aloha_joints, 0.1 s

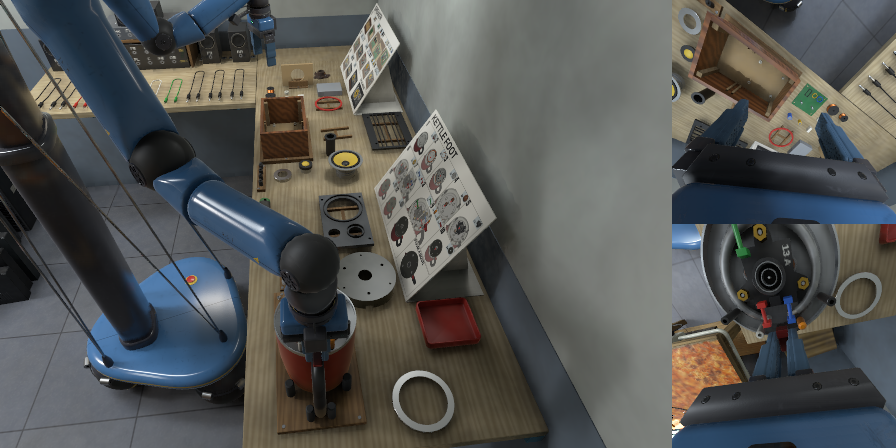R joints 62 30 65 0 -96 45, 329 -689 209, 1 0 -100, 95 -30 0, 14. L joints 12 18 97 0 -114 -3, 520 309 270, 0 0 -100, -16 99 0, 94. Torso joints 827. Base. Camera 229 -1019 841, 27 66 -70, 93 -38 0
[0.209, 0.309, 1.686, 0.000, -1.996, -0.049, 1.00, 1.090, 0.532, 1.140, 0.008, -1.673, 0.782, 0.15, 0.827, 0.000, 0.000, 0.000]

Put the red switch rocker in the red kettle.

[0.209, 0.310, 1.686, 0.000, -1.997, -0.049, 1.00, 1.090, 0.531, 1.143, 0.007, -1.675, 0.783, 0.31, 0.826, 0.000, 0.000, 0.000]
